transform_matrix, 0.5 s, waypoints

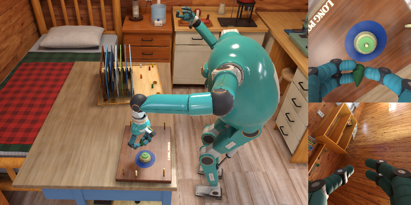R 377 -383 1192, 40 73 56, -88 13 46, 19, tips 0 -19 145, 12 18 147, -12 18 147. L 391 540 915, -1 0 -100, 55 83 0, 12, tips 0 16 129, 12 -13 131, -12 -13 131. Base. Camera 161 1278 1765, 18 -76 -62, -97 -23 0
right matrix: -0.261 -0.880 0.397 0.377 0.672 0.129 0.729 -0.383 -0.693 0.457 0.558 1.192; gripper: 0.019; thumb: 0.000 -0.019 0.145; index: 0.012 0.018 0.147; middle: -0.012 0.018 0.147
left matrix: -0.834 0.551 -0.005 0.391 0.551 0.834 -0.001 0.540 0.004 -0.004 -1.000 0.915; gripper: 0.012; thumb: 0.000 0.016 0.129; index: 0.012 -0.013 0.131; middle: -0.012 -0.013 0.131
base: 0.000 0.000 0.000

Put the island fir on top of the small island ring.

right matrix: -0.261 -0.880 0.397 0.377 0.673 0.129 0.729 -0.383 -0.692 0.457 0.558 1.192; gripper: 0.020; thumb: 0.000 -0.020 0.146
left matrix: -0.834 0.552 -0.005 0.384 0.552 0.834 0.003 0.560 0.006 -0.001 -1.000 0.914; gripper: 0.000; thumb: 0.000 0.014 0.129; index: 0.012 -0.010 0.129; middle: -0.012 -0.010 0.129
